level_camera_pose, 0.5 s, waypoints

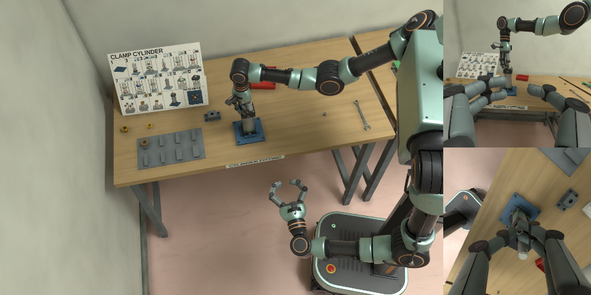R -24 1273 1004, 1 100 1, -71 0 71, 1, tips 0 -10 146, 12 9 147, -12 9 146. L 112 1237 651, -17 -11 98, 99 0 17, 29, tips 0 24 129, 12 -23 131, -12 -23 131. Base. Camera 2317, -7 84 54, 100 9 0
R494818501501600501429500571001t500500500i500500500m500500500 L528809413483489598599500517029t500500500i500500500m500500500 B500500500

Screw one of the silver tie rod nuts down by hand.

R494818501501600501432500573007t500496500i500503500m500503500 Li500501500
